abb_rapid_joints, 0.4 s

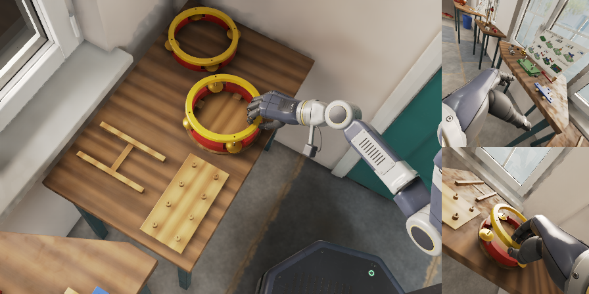R joints 35 -14 8 99 47 -42 -57, 407 -367 84, 35 -5 -94, 93 -13 35, 13, tips 15 33 124, 21 62 126, 4 60 126, -13 63 122, -28 57 109. L joints 8 -38 -3 142 -14 -37 81, 385 233 314, 78 -38 -50, -46 -89 -5, 96, tips 15 12 123, 21 -106 124, 4 -106 125, -13 -107 122, -28 -104 102. Torso joints 510. Base. Camera 425 204 1122, 5 -42 -91, -96 -26 7
T_ROB_R: MoveAbsJ [34.5,-14.3,7.7,99.2,46.7,-42.1,-56.7], vmax, fine, tool0;
T_ROB_R: g_MoveTo 13.1;
T_ROB_R: Set_thumb [15.1,32.6,124.4];
T_ROB_R: Set_index [20.7,61.5,125.6];
T_ROB_R: Set_middle [4.3,59.9,126.0];
T_ROB_R: Set_ring [-12.7,62.8,121.8];
T_ROB_R: Set_little [-28.0,56.6,109.2];
T_ROB_L: MoveAbsJ [8.3,-38.3,-2.7,142.4,-13.9,-36.8,81.1], vmax, fine, tool0;
T_ROB_L: g_MoveTo 96.0;
T_ROB_L: Set_thumb [15.0,12.0,123.1];
T_ROB_L: Set_index [21.1,-105.6,124.2];
T_ROB_L: Set_middle [4.0,-106.2,125.3];
T_ROB_L: Set_ring [-12.6,-106.9,121.5];
T_ROB_L: Set_little [-28.2,-104.4,102.2];
Set_torso [509.9];
Set_base [0.0,0.0,0.0];

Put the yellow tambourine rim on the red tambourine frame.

T_ROB_R: MoveAbsJ [34.6,-14.3,8.9,98.0,48.8,-42.3,-59.4], vmax, fine, tool0;
T_ROB_R: g_MoveTo 0.0;
T_ROB_R: Set_thumb [14.6,42.0,122.0];
T_ROB_R: Set_index [20.3,55.4,123.7];
T_ROB_R: Set_middle [4.5,55.3,124.0];
T_ROB_R: Set_ring [-12.6,62.9,121.4];
Set_base [-0.1,0.0,0.0];
